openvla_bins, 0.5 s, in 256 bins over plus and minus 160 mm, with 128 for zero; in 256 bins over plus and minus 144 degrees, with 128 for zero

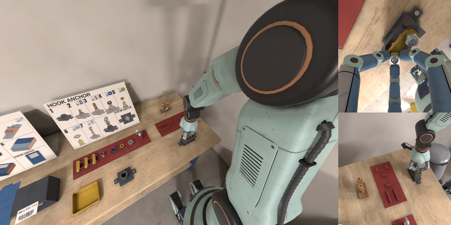R 102 125 659, 0 66 75, 61 60 -52, 19, tips 0 -18 146, 16 9 145, -15 9 146. Base. Camera 675, 0 -66 -75

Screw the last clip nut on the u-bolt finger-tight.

128 128 128 128 94 90 49 128 126 129 129 129 128 126 129 129 128 128 128
